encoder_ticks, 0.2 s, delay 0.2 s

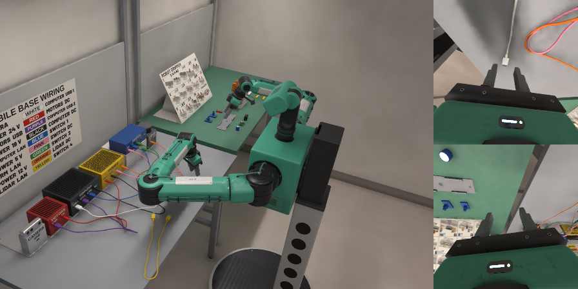R joints 117 93 -103 124 92 -79 12, 469 -450 175, 38 14 -91, -34 94 0, 60. L joints 85 27 -88 114 94 -77 -31, 447 -7 61, -14 -26 -96, 89 -46 0, 38. Torso joints 545. Base. Camera -148 1388 1178, 28 -80 -53, -92 -39 9
3385,3108,880,3458,3097,1145,2180,60,3014,2360,1045,3351,3122,1177,1691,38,545,0,0,2048

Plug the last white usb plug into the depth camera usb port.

3385,3107,880,3458,3097,1145,2180,60,3005,2359,1039,3350,3112,1182,1691,34,545,0,0,2048
